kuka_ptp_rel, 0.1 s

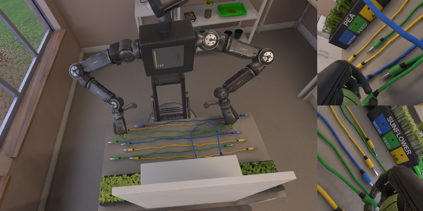R joints -1 76 -38 129 12 -55 53, 348 -332 30, 5 -24 -97, 98 21 0, 1, tips 19 35 107, 18 57 108, 7 44 64, -10 41 57, -22 41 52. L joints 41 71 -84 130 10 -78 84, 351 326 27, -3 24 -97, -98 -20 -2, 1, tips 20 -34 108, 18 -57 108, 7 -44 63, -10 -41 57, -22 -41 51. Torso joints 461. Base. Camera 830 -43 1035, -56 -4 -83, 7 99 -10

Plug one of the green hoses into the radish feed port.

R: PTP_REL {A1 0.17, A2 -0.02, A3 0.02, A4 -0.05, A5 0.21, A6 -0.03, A7 -0.16}
R: GRIP(0.0)
L: GRIP(0.0)
L: SET_middle({middle_x 0.0, middle_y -1.0, middle_z -0.5})
L: SET_ring({ring_x -0.9, ring_y -1.0, ring_z -1.4})
